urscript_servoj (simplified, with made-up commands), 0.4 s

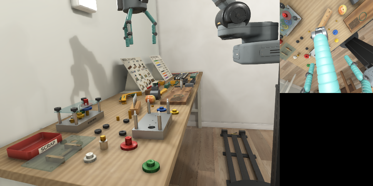R joints -40 23 25 79 -27 91 -10, 551 213 1113, 0 0 -100, 0 -100 0, 128. Torso joints 807. Base. Camera 270 974 1062, 35 -92 -19, -94 -34 -8
servoj([-0.7035, 0.4078, 0.4382, 1.3721, -0.4688, 1.5877, -0.1747])
rq_move(0)
set_torso([0.807])
set_base([0.000, 0.000, 0.0000])

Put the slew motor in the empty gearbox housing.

servoj([-0.7042, 0.4047, 0.4434, 1.3658, -0.4724, 1.5907, -0.1722])
set_base([0.001, 0.085, 0.0001])
